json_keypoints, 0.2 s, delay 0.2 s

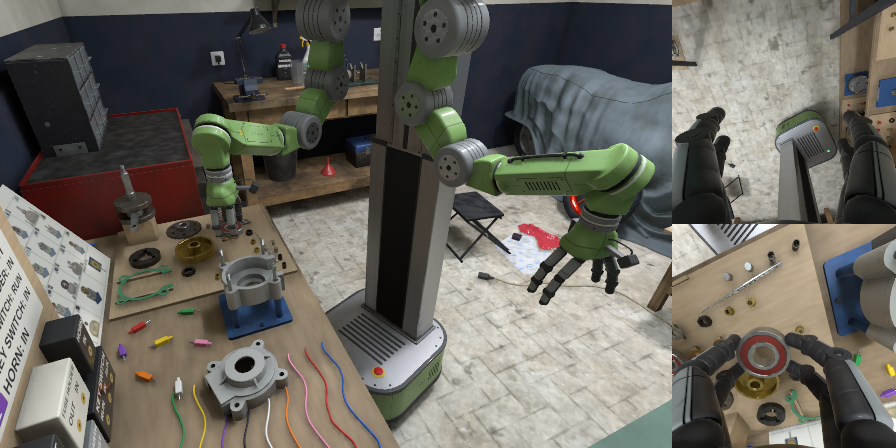R 495 -111 117, 0 0 -100, 64 77 0, 49, tips 18 -56 148, 18 9 147, -18 9 147, -18 -55 146. L 114 573 127, 0 0 -100, 85 -52 0, 126, tips 18 74 147, 18 -74 147, -18 -74 147, -18 74 147. Base. Camera 864 680 645, -58 -62 -52, -73 69 -1
{"right": {"points": [494.6, -110.6, 237.1, 472.8, -137.0, 117.1, 516.9, -84.3, 117.1], "thumb": [17.7, -56.0, 147.7], "index": [18.4, 8.7, 146.6], "middle": [-18.4, 8.6, 146.5], "ring": [-18.4, -54.9, 146.2]}, "left": {"points": [113.7, 572.7, 246.9, 176.2, 534.7, 126.9, 51.8, 611.4, 126.9], "thumb": [18.4, 74.0, 146.6], "index": [18.4, -74.1, 146.5], "middle": [-18.4, -74.1, 146.5], "ring": [-18.4, 74.1, 146.5]}, "base": [0.0, 0.0, 0.000]}

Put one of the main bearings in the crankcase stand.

{"right": {"points": [502.0, -63.1, 275.7, 497.5, -90.0, 155.7, 505.7, -36.4, 155.7], "thumb": [17.3, -53.0, 148.2], "index": [18.4, 2.5, 144.3], "middle": [-18.4, 4.2, 144.0], "ring": [-18.4, -46.8, 146.9]}, "left": {"points": [113.8, 572.4, 247.0, 176.3, 534.4, 127.0, 52.0, 611.1, 126.9]}, "base": [0.1, 0.0, 0.000]}
